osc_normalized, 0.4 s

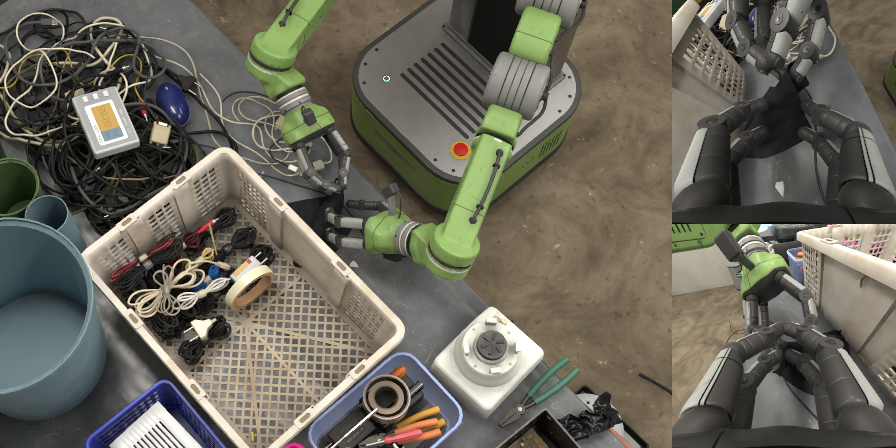R 578 183 86, 18 91 -38, 97 -21 -6, 0, tips 18 -5 147, 18 5 148, -18 7 149, -18 -7 149. L 599 226 44, 21 -81 -54, -88 9 -47, 35, tips 18 26 147, 18 -26 146, -18 -26 147, -18 26 146. Camera 1145 805 1795, -28 -30 -91, -75 66 1

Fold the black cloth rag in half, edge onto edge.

[0.029, -0.001, -0.008, 0.115, 0.362, 0.175, 1.00, 0.000, 0.000, 0.000, 0.000, 0.000, 0.000, 0.000, 0.000, 0.000, 0.000, 0.000, 0.000, -0.002, -0.012, -0.009, 0.000, 0.001, -0.012, 0.44, 0.000, 0.000, 0.000, 0.000, 0.000, 0.000, 0.000, 0.000, 0.000, 0.000, 0.000, 0.000]
